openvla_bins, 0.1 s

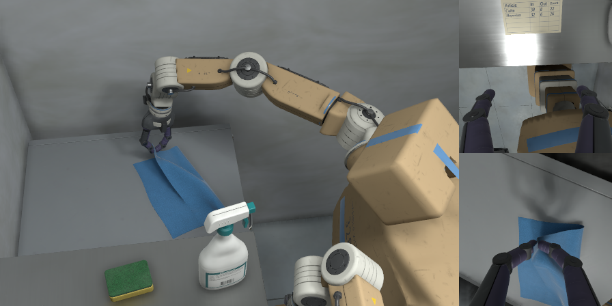R -218 -13 1642, -21 69 70, 86 -22 47, 0, tips 0 -3 147, 0 11 147. L 128 353 1097, -3 62 78, -14 -78 61, 126, tips 0 75 146, 0 -74 147. Camera 2074, 3 -62 -78

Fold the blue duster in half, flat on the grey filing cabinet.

124 128 130 128 128 128 0 128 128 128 128 128 128 128 128 128 128 128 128 255 128 128 128 128 128 128
